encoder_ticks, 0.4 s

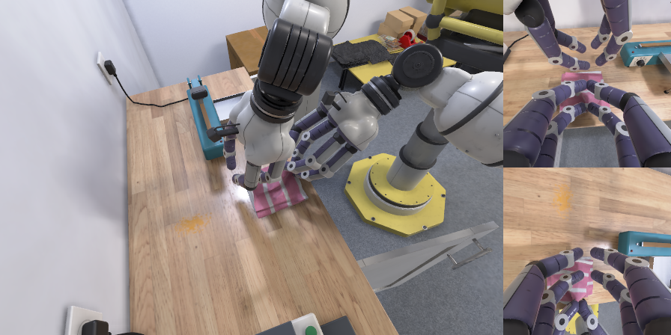R joints 110 2 -121 46 -74 89 -35, 948 -192 957, 14 -31 -94, -31 -92 26, 14, tips 29 -20 234, 29 20 235, -29 20 234, -29 -20 235. L joints 75 12 -73 99 -144 77 -36, 839 -130 933, 69 -33 -64, -45 -89 -3, 0, tips 29 8 235, 29 -11 236, -29 -13 235, -29 13 236. Torso joints 529. Camera 1152 144 1469, -34 -51 -79, -76 64 -8
3300,2075,674,2577,1202,3057,1648,14,29,-20,234,29,20,235,-29,20,234,-29,-20,235,2907,2183,1222,3170,410,2929,1641,0,29,8,235,29,-11,236,-29,-13,235,-29,13,236,529

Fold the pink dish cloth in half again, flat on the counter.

3300,2075,674,2577,1202,3056,1648,14,29,-20,234,29,19,235,-29,20,235,-29,-20,235,2903,2172,1215,3157,399,2923,1644,0,29,-6,229,29,10,227,-29,6,227,-29,-8,227,529
